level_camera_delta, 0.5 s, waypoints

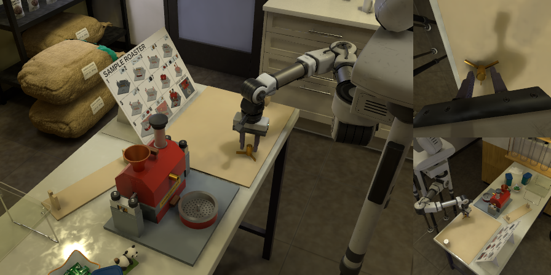R 144 905 1098, 0 100 0, -95 0 33, 36. Base. Camera 947, 0 62 79, 100 0 0

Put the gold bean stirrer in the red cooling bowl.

R500506500500500500464 B500500500
